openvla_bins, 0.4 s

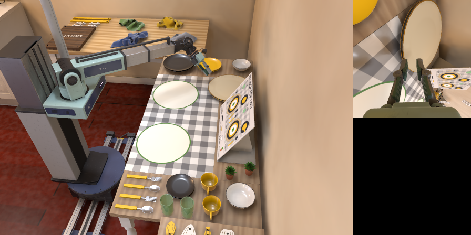R 203 -294 1904, 62 77 14, 53 -27 -80, 20. Camera 1181, -4 -73 -68

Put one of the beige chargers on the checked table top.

128 128 128 128 128 128 54
